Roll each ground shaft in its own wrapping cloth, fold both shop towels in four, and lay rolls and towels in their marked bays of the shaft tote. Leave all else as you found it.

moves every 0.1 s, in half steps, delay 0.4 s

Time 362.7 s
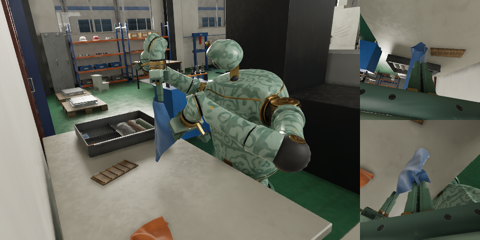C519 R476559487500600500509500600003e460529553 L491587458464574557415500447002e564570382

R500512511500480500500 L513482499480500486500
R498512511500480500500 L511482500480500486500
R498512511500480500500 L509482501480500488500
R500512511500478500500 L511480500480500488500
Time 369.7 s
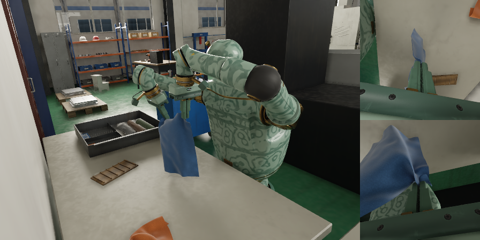C519 R480583499535591522446500584002e452545558 L500569460494599511415501447002e552529401

R503500501
hold
hold
hold
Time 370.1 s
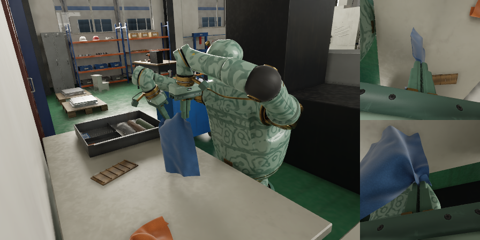C519 R480583499536591523446500584002e452545558 L500569460494599511415501448002e552529401

hold
hold
hold
hold
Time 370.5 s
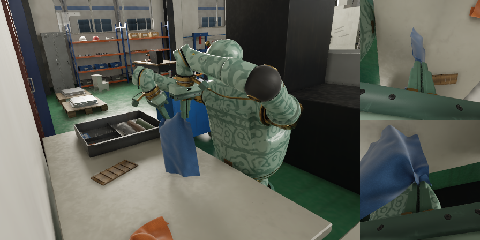C519 R480583499536591523446500584002e452545558 L500569460494599511415501448002e552529401

hold
hold
hold
hold
